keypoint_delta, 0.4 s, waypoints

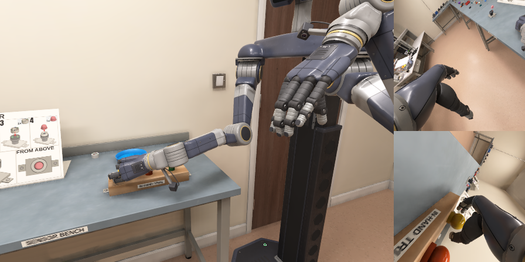R -271 373 732, -57 35 74, -76 10 -64, 61, tips 15 9 124, 24 85 126, 7 84 125, -10 40 64, -22 40 58. L 189 105 394, 0 100 0, 90 0 43, 96, tips 15 12 123, 21 -106 124, 4 -106 125, -13 -107 122, -28 -104 102. Base. Camera 439, -1 29 96, 100 2 0

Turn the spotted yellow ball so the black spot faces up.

R492483504513535488518532496t500500500i500500500m500500500r500500501l501500501 L500500500 B500500500
